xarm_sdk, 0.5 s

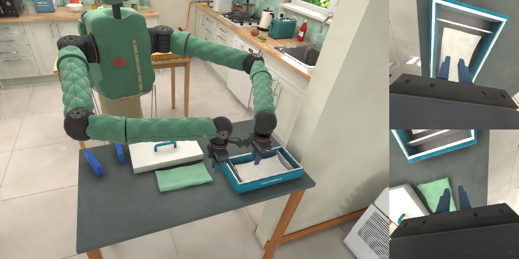R 862 106 119, 1 0 -100, 97 -23 1, 20. L 906 291 113, 0 0 -100, -97 23 0, 20. Base. Camera 1418 -381 876, -66 44 -61, 52 85 4
right.set_servo_cartesian([862.2, 105.8, 118.5, 179.3, 0.1, 76.6])
right.set_gripper_position(155)
left.set_servo_cartesian([905.8, 291.1, 112.5, -179.9, 0.1, -103.5])
left.set_gripper_position(151)
base.move(0.0, 0.0, 0.0)

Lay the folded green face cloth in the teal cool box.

right.set_servo_cartesian([812.9, -4.5, 116.9, 179.8, 0.4, 76.2])
left.set_servo_cartesian([859.5, 183.6, 112.9, -180.2, -0.1, -104.2])
base.move(0.0, -0.1, 0.0)
